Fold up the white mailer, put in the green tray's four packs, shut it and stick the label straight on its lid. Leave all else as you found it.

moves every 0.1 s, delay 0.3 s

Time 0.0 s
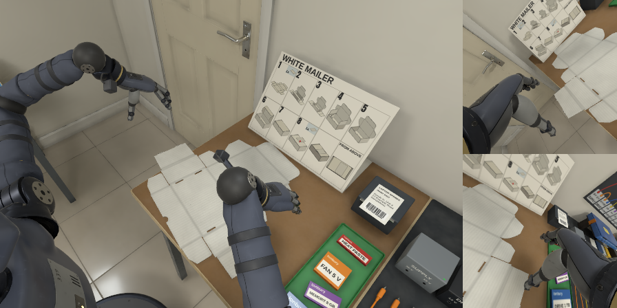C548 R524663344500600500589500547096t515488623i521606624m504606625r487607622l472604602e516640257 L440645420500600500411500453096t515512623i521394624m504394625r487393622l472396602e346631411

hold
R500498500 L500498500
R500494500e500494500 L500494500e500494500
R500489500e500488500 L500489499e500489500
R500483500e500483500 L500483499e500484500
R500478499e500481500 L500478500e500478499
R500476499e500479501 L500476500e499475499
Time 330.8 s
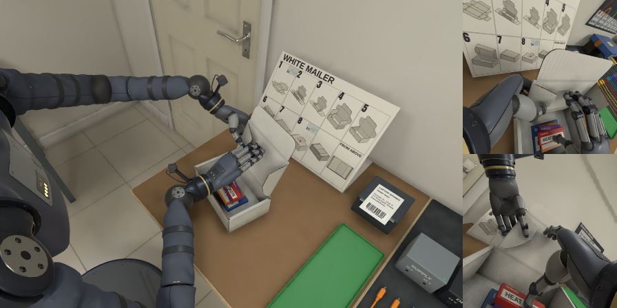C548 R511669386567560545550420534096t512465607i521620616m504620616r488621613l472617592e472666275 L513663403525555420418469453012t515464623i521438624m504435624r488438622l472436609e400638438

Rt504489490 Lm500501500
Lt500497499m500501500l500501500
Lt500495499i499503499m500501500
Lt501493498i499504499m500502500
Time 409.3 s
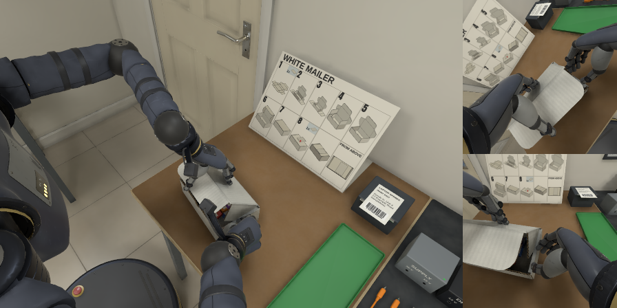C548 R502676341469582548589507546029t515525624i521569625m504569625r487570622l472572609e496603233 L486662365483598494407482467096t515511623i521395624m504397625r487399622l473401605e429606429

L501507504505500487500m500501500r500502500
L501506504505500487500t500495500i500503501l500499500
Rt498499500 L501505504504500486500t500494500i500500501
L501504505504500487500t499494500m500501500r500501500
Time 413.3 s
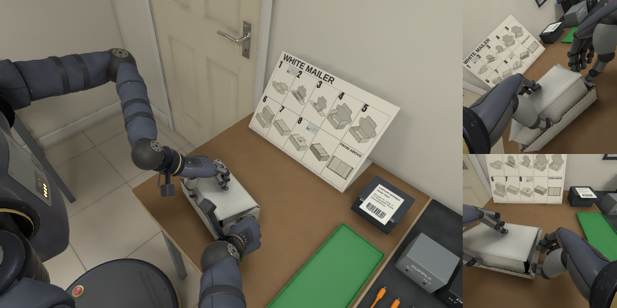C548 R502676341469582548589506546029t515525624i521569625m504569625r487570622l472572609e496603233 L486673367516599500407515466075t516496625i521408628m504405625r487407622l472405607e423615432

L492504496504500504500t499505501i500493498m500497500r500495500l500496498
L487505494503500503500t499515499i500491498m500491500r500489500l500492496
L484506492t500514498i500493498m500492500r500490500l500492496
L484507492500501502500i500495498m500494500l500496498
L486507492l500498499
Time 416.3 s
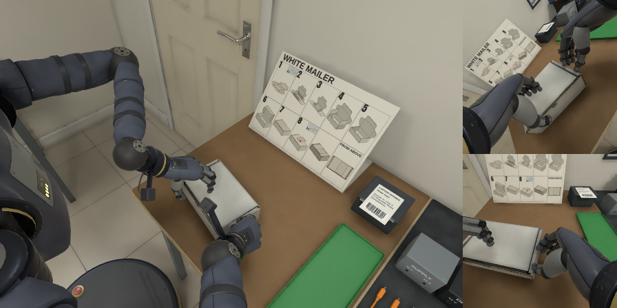C548 R503674341469582548589506546030t512524625i521569625m504569625r487570622l472572609e495601232 L477668365511599503404511476059t515488624i521415625m504412625r488414622l472413609e422610436

R536498496503501482500m500501500 L505498524500519502500t500496500i500505500m500505500r500505500l500504500
R536499496503501481500t501499500i500501500m500501500r500501500 L505500524500519502500t500496500i500505500r500505500l500504500
R536499495503501481500l500501500 L505500523500519502500t500496500m500505500r500505500l500504500
R536499495503501481500i500501500m500501500r500501500l500501500 L504501522500519501500t500494499i500504499m500502499r500504500l500504500
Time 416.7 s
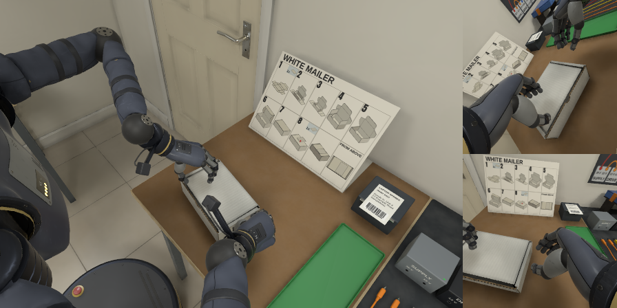C548 R515667339487585551589488544032t514523625i521570625m504570625r487571622l472573609e492601228 L478666375509600501400509503050t515485624i521422625m504419625r488420622l472418609e409602446

R537500496503501482500t500499500 L505501522500520501500t501482496i500509498m500505499e489476505
R537500497503501482500i500501500m500501500r500501500l500501500e502510504 L505502522500520502500t500499500i500501500m500501500r500503500l500503500
R536500496503501482500m500501500e502511505 L505502521500518502500t500494499i500503500m500503500
R534499496503501482500t500499500i500502500m500501500r500501500l500501500e503511507 L504502520500517501500t499505502i500499501m500502501r500503500l500503500
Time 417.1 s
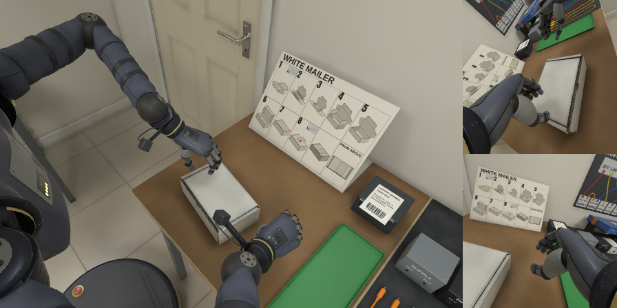C548 R531667337511584554582462542034t515522625i521571625m504571625r487572622l473574609e491605228 L480667384507600499405507531038t515479624i521427625m504424625r488425622l473423609e402594450

R533500496503501482500i500501500m500501500r500501500l500501500 L505502520501517501500t500500501m500500501e496501502
R533499497503501483500 L505501520501518501500t500503501m500501500r500502500e493522505
R534501497503501483500t500499500i500501500m500501500r500501500l500501500 L502502517500517501500t500499500l500501500
R536500496503502482500 L502501514499514501500t501494499i500503500m500503500
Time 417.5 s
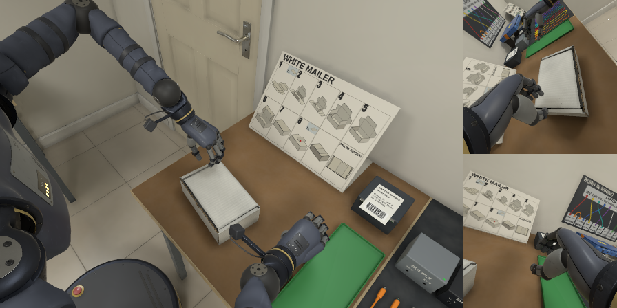C548 R547666335532576557570441540036t515521625i521573625m504572625r487573622l473575609e493610231 L482667393504600498416505555030t515474624i521430625m504428625r488428622l473427609e401587450

R527500496502501486500 L501501509499509501500t500499500i500501500m500501500
R512500498501500493500e497514503 Lt500495499i500503500m500501500
Re492516497 L500500500t500504500i500499500m500501500
Re491516496
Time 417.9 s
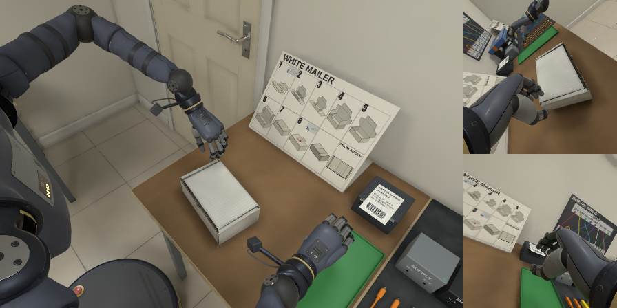C548 R563666334550563559554424536038t515521625i521574625m504573626r487574622l473576609e494616235 L484668400502600497430504572027t515472624i521431625m504429625r488430622l473428609e399596451

Re491515496 Lm500501500
Re491516497 Lt500502501
Re490516497
Re490517498
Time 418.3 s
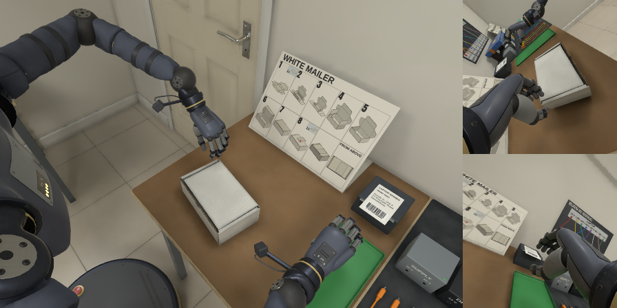C548 R564666333552561559551422536038t515521625i521574625m504573626r487574622l473576609e491622234 L484668400502600497431504573029t515475624i521431625m504430625r488430622l473428609e399596451

Re489518499
Re489519500
Re488520501
Re487521502
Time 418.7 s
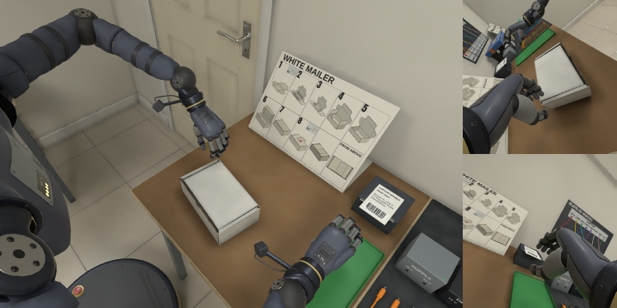C548 R564666333552561559551422536038t515521625i521574625m504573626r487574622l473576609e486630233 L484668400502600497431504573030t515476625i521431625m504430625r488430622l473428609e399596451

Re487522503
Re486522504
Re486522506
Re487520507
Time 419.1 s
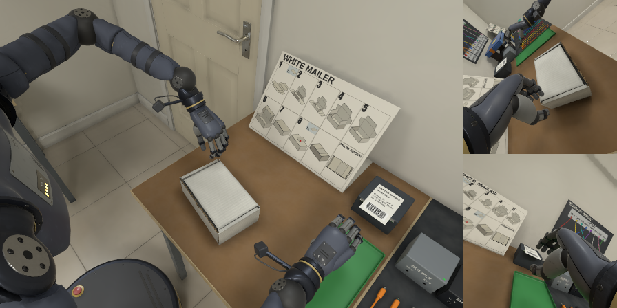C548 R564666333552561559551422536038t515521625i521574625m504573626r487574622l473576609e482636233 L484668401502600497431504573030t515476625i521431625m504430625r488430622l473428609e399596451

Re488518507
Re490515506
Re492512506
hold
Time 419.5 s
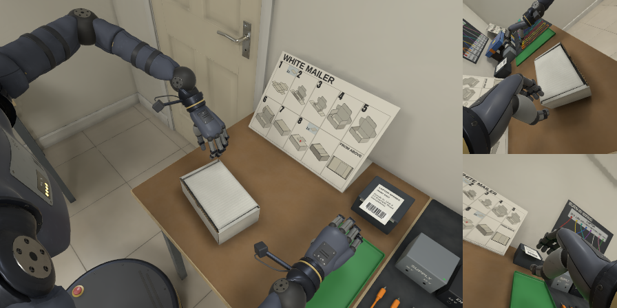C548 R564666333552561559551422536038t515521625i521574625m504573626r487574622l473576609e476647236 L484668400502600497431504573030t515476625i521431625m504430625r488430622l473428609e399596451

R502499500500500499500t500499500l500501500e494511507
R513498500501500493500e483534530
R527499498502501487500e475551560
R536508501502502486500e484544580
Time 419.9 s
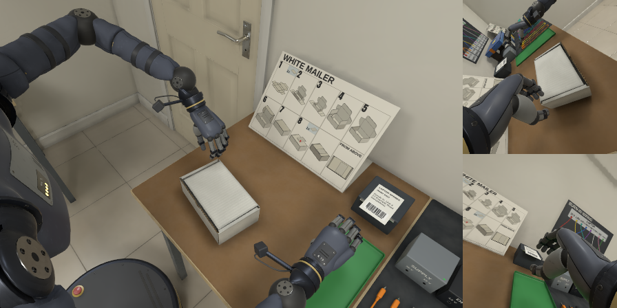C548 R564666333552561559551422536038t515521625i521574625m504573626r487574622l473576609e474650237 L484668401502600497431504573030t515476625i521431625m504430625r488430622l473428609e399596451

R540515510502501488500e502523583
R534516519501501493500e515504566
R525515520500501497500
R514510513
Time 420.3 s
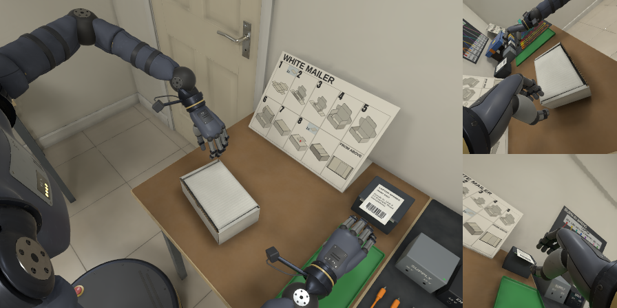C548 R576667333562550560538414533039t514520625i521574625m504573626r487574622l473577609e468667268 L484668400502600497431504573030t515476625i521431625m504430625r488430622l473428609e399596451

hold
hold
R500499499
hold
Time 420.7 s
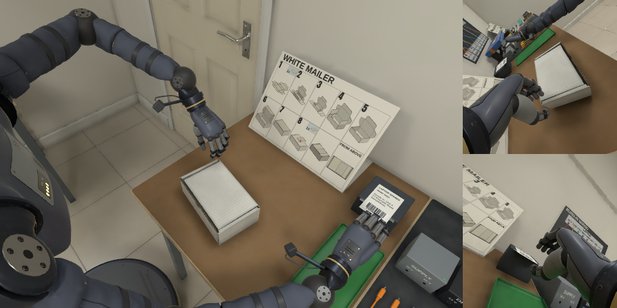C548 R586672340565547560534412532039t514520625i521574625m504573626r487574622l473577609e473665280 L484668401502600497431503573030t515476625i521431625m504430625r488430622l473428609e399596451

hold
hold
L499499500501500500500
R499499499
hold
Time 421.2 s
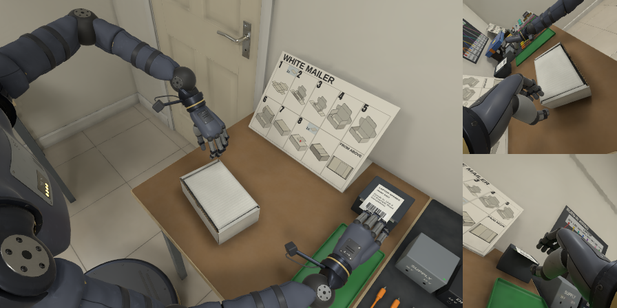C548 R586672340565547560534412532039t514520625i521574625m504573626r487574622l473577609e473665280 L484668401502600497431504573030t515476625i521431625m504430625r488430622l473428609e399596451

R500500500
hold
Ri500501500
Rt500495501i499507502m500495497r500498499
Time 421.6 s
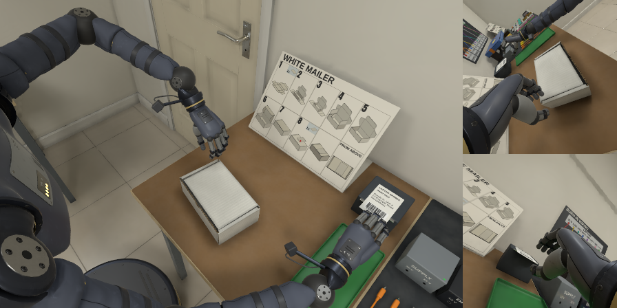C548 R586672340565547560534412532039t514520625i521574625m504573626r487574622l473577609e473665280 L484668401502600498431503573030t515476625i521431625m504430625r488430622l473428609e399595451

Rt500485502i497517502m501479483r501483491l501490498
Rt501475500i496522500m501473467r502470473l504474488
Rt501474498i496523497m502478456r502471456l506464467
Rm501490470r502485456l504474455
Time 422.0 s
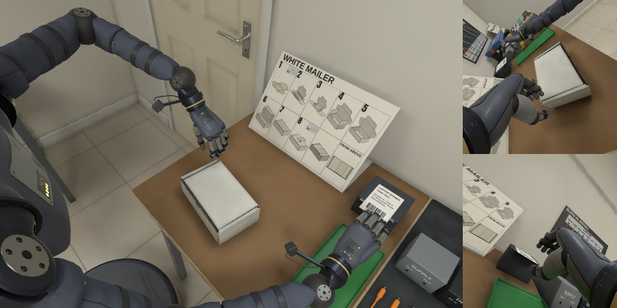C548 R586672340565547560534412532045t514514626i520582627m504565620r488569619l473574609e473665280 L484668401502600498431503573030t515476625i521431625m504430625r488430622l473428609e399595451

Rt500492498i498508498m501499485r501496476l501491467
Rm500500495l500499486
Rm500500497r500500498
Rt500505501i500495501r500500497l501500497
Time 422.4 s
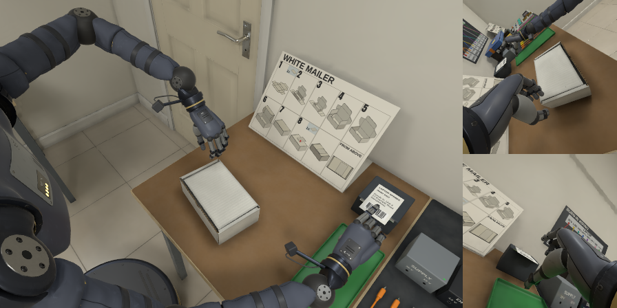C548 R586672340565547560534412532070t515489623i516605624m506543578r490540570l478538565e473665280 L484668401502600498431503573030t515476625i521431625m504430625r488430622l473428609e399595451

R501501502500499500500i500491503m500500498r500500497
R503502504t500503501i500495501m500500499r500500498
R505504505t500509500i500494500
R506505506t500512500i500491500
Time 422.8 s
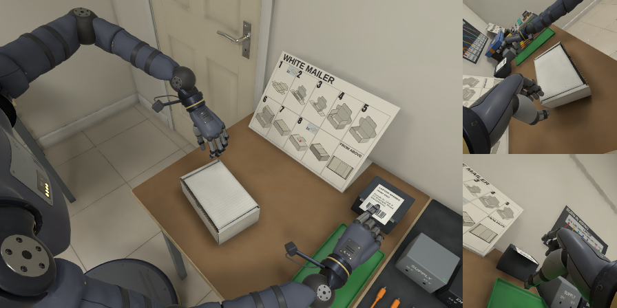C548 R586672340565547560534412532065t515492624i515601625m506543574r490540567l479539560e473665280 L484668401502600498431503573030t515476625i521431625m504430625r488430622l473428609e399595451

R507505507i500493499
R507505507t500510499i500491499
R508505509t500512500i500490500
R510505510t500513500i500488500
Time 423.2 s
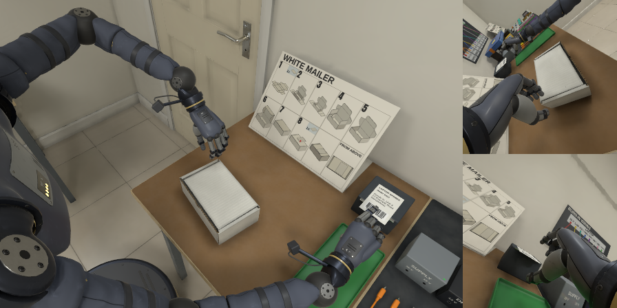C548 R589674343564547560534412533048t515504625i515591626m506543574r490540566l479539560e476663284 L484668401502600498431503573030t515476625i521431625m504430625r488430622l473428609e399595451

R513503512t500512500i500488500
R514502513t500509500i500488500
R514502513t500508500i500495500
R511502512t500501500i500495500
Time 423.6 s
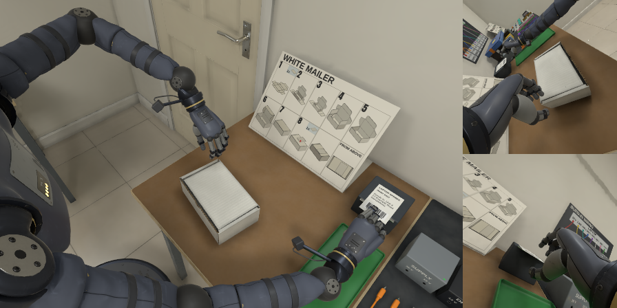C548 R592676346564547560534412533030t515516624i515579626m506543574r490540566l479539560e480660288 L484668401502600498431503573030t515476625i521431625m504430625r488430622l473428609e399595451

R506500507t500502500i500496500
Ri500497500
Rt500506499i500493499m500500499r500501499l500500499
Rt500504500i500494500m500500501r500501500l500501500
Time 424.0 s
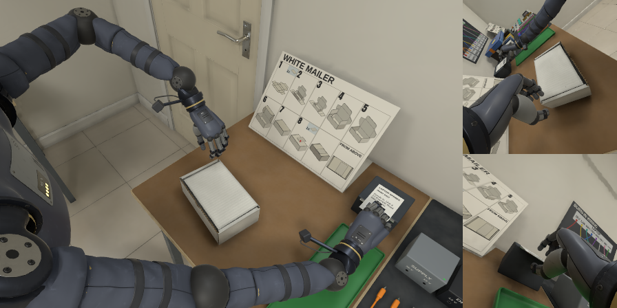C548 R597677352564547560534412532019t515523624i515570626m506543574r490540566l479539560e488651294 L484668401502600498431503573030t515476625i521431625m504430625r488430622l473428609e399595451

Rt500504500l500500501
Rt500503500i500496500r500500501l500500501
Rt499504500i500494500
hold
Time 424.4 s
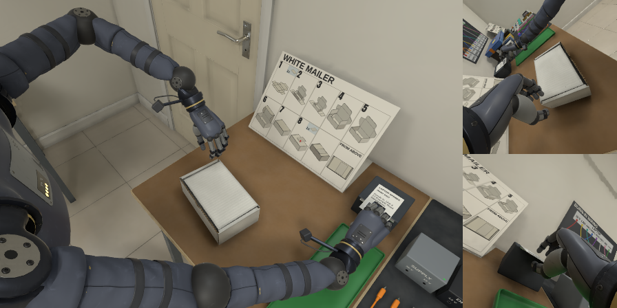C548 R598676352564547560534412533011t515528624i516563626m506543574r490541566l479539560e488650295 L484668401502600498431503573030t515476625i521431625m504430625r488430622l473428609e399595451

Rt500504500i501495500
Rt500504500i501494500
Rt500504500i500494500
Rt500504500i500495499
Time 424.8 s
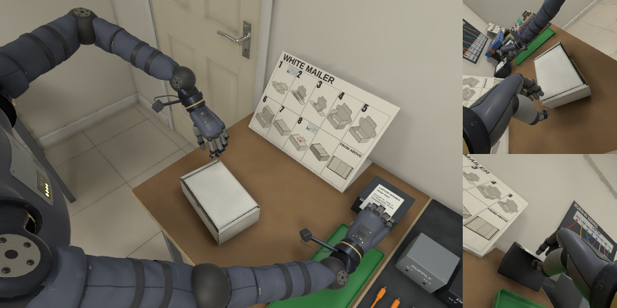C548 R598676352564547560534412533004t515532624i516557626m506543575r490540566l479539560e488651295 L484668401502600498431503573030t515476625i521431625m504430625r488430622l473428609e399595451

Rt500504500
Rt500504500
Rt501503499i501495499m500500499r500500499l500500499
Rt501506498i502490497m500500497r500500497l500500497
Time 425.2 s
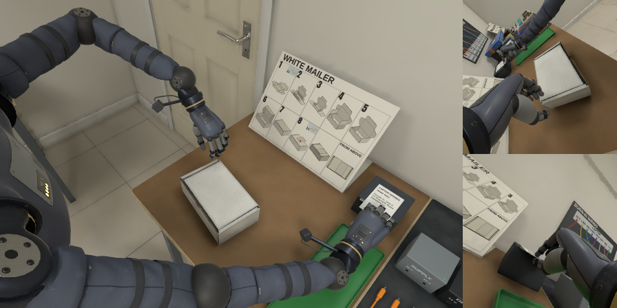C548 R598676352564547560534412533000t515536624i516553626m506543575r490540566l479539560e488651295 L484668401502600498431503573030t515476625i521431625m504430625r488430622l473428609e399595451

Rt501509496i502486495l501500497
R500499500m500500497r500500497
R499495499t501510497m500500497r500500497l501501497
R497490497i502487495m500500497
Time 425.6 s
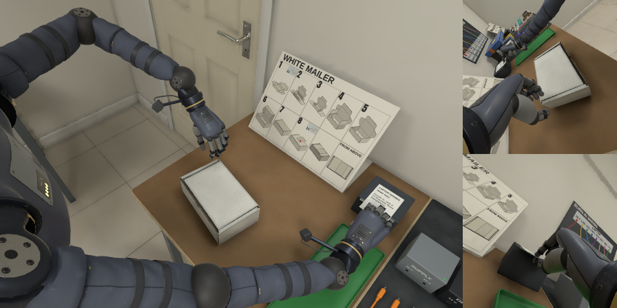C548 R598676352565547560534412532000t515538624i517551626m506543572r490540564l479539558e488650295 L484668401502600498431503573030t515476625i521431625m504430625r488430622l473428609e399595451

R493483492m500500497r500500497
R489478489m500500497r500500497l500500498 L499499499
R489480490501500500500
R492487494i502490496m500500497r500501497l500500498
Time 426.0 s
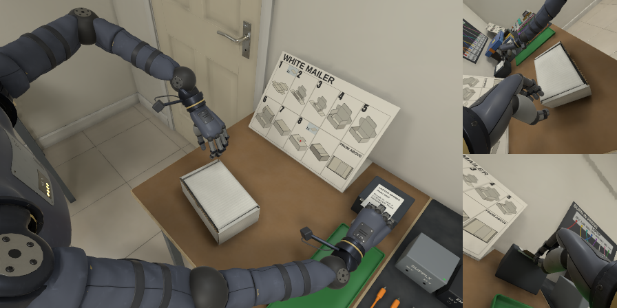C548 R597674351564547560534412533000t515539624i517549625m506543569r490540561l479540555e487652294 L484668401502600498431503573030t515476625i521431625m504430625r488430622l473428609e399595451

R496494497
Rm500500497l500501498
R500499500
Rm500501498r499501499
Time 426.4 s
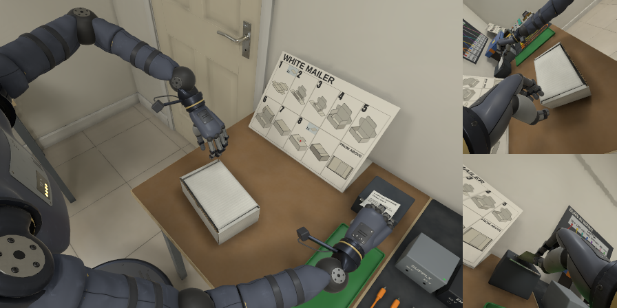C548 R593667347564547560535412532000t515539624i517549625m506544565r490541557l479540553e481659285 L484668400502600498431503573030t515476625i521431625m504430625r488430622l473428609e399595451

R498498497
R491494490
R481489483e483514474
R468484480
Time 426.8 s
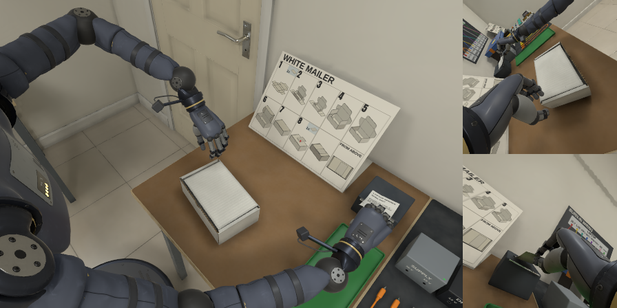C548 R593666347564547560534412532000t515539624i517549625m506544563r490542556l478541551e481659285 L484668401502600498431503573030t515476625i521431625m504430625r488430622l473428609e399595451

R458484484501501500500
R451489496502502499500
R449494508503503499500
R449497515504503500500
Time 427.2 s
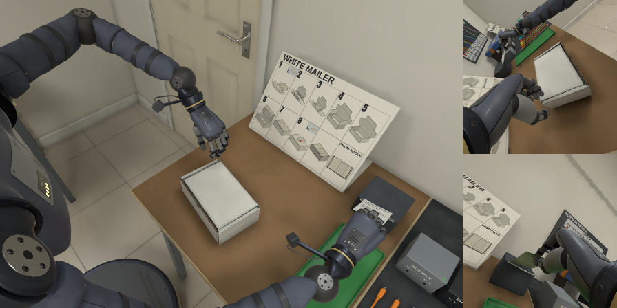C548 R580661340565547560535412532000t515539624i517549625m506545563r490542556l478541551e471666269 L484668400502600498431503573030t515476625i521431625m504430625r488430622l473428609e399595451

R449497516504503500500
R449497516503503499500
R448498516503503499500
R448498516503503500500
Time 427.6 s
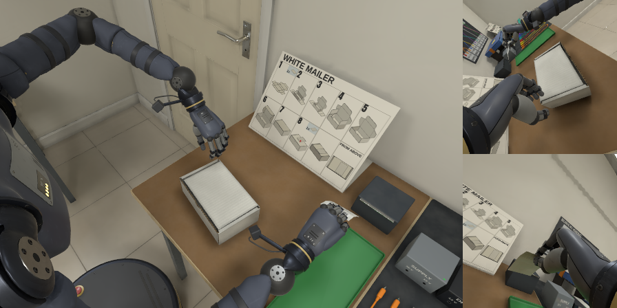C548 R559659345568544559536410526000t515539624i517549625m506545563r490542556l478541551e457671261 L484668401502600498431503573030t515476625i521431625m504430625r488430622l473428609e399596451

R449498516503503500500e457511510
R449498516503503499500t502510496r500501499l500501500e452510515
R449498515503503499500e456506511
R449498515503503500500e470501498
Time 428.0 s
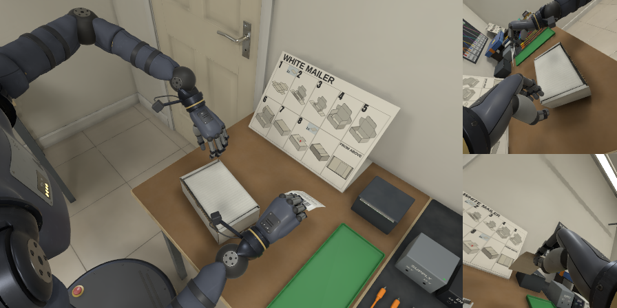C548 R537658351571541557536409520000t515539624i517549625m506545563r490542556l478541551e440675262 L484668401502600498431503573030t515476625i521431625m504430625r488430622l473428609e399595451

R449498515504504500500e485498489
R449498515504504500500e491497488
R449498515503503499500e493497491
R449498515503503499500e493499496
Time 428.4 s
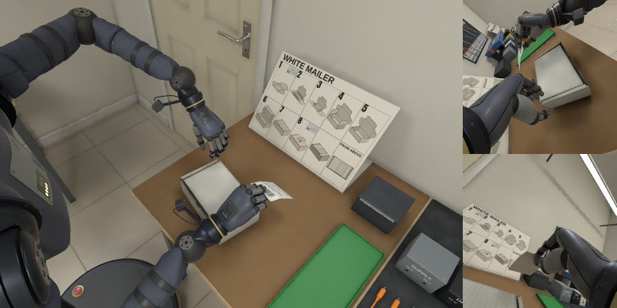C548 R515657358574538555537408514000t515539623i517549625m506545563r490543556l478542551e427677262 L484668401502600498431503573030t515476625i521431625m504430625r488430622l473428609e399596451

R451498514503503500500e497500499
R460498512502502500500e502501502
R473499509501501500500e504501502
R487500505e503501502
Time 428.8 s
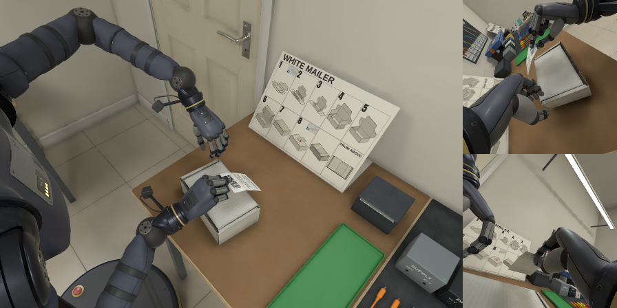C548 R494656364577535553537407507000t515539623i517549625m506545563r490543556l478542551e424676260 L484668401502600498431503573030t515476625i521431625m504430625r488430622l473428609e399595451

hold
hold
R502509502
R503516503
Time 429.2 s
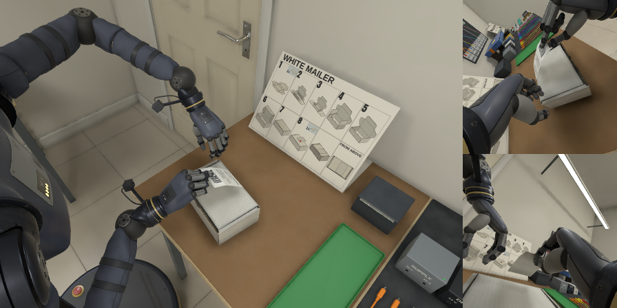C548 R486655366578534552537407506000t515539623i517549625m506545563r490543556l478542551e425676261 L484668401502600498431503573030t515476625i521431625m504430625r488430622l473428609e399596451

R503517503
R502515502t503510497i501491497
R497516499
R493517496
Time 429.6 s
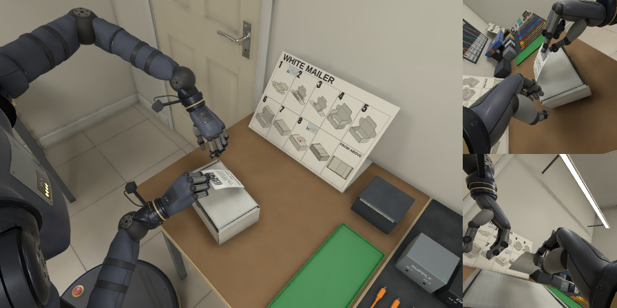C548 R487660367578534553537407506000t515539623i517549625m506545563r490543556l478542551e426676261 L484668401502600498431503573030t515476625i521431625m504430625r488430622l473428609e399595451

R492518495
R494517495
R495518496
R496516497
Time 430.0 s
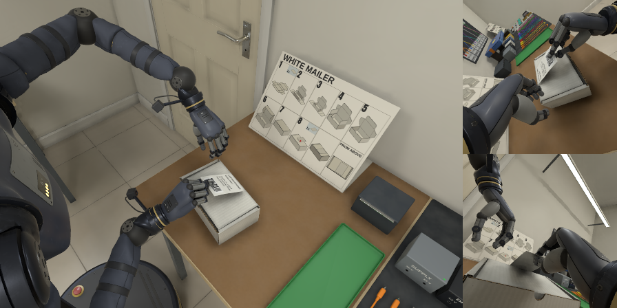C548 R486666366578534553537407506000t515539624i517549625m506545563r490543556l478542551e427676260 L484668401502600498431503573030t515476625i521431625m504430625r488430622l473428609e399595451

R497511499
hold
R500500500
hold
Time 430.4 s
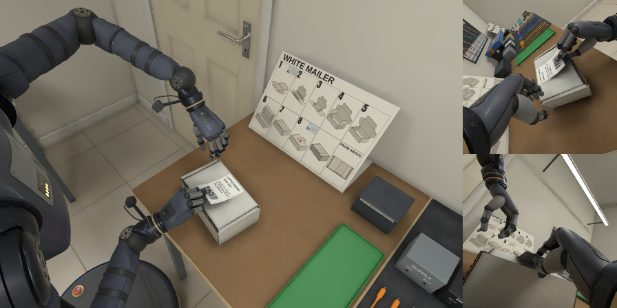C548 R483674365578534553537407506000t515539624i517549625m506545563r490543556l478542551e427675258 L484668401502600498431503573030t515476625i521431625m504430625r488430622l473428609e399595451

L501500498
L506501491
L512502483
L519503474
